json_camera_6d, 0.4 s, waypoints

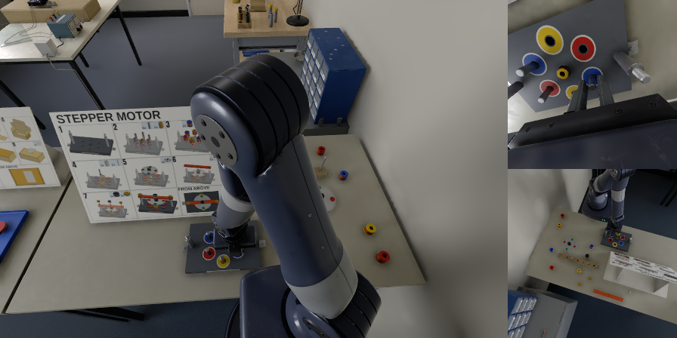R -52 247 704, 0 61 79, 100 -5 4, 21. Base. Head -3 53. Camera 758, 0 -60 -80
{"arm": {"position": [-0.052, 0.247, 0.704], "rotation": [-0.066, -0.792, 0.607, 0.998, -0.053, 0.039], "gripper": 0.021}, "base": [0.000, 0.000, 0.000], "head": [-0.061, 0.924]}

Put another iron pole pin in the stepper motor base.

{"arm": {"position": [-0.054, 0.224, 0.687], "rotation": [-0.066, -0.792, 0.607, 0.998, -0.053, 0.039], "gripper": 0.021}, "base": [0.000, 0.000, 0.000], "head": [-0.059, 0.924]}
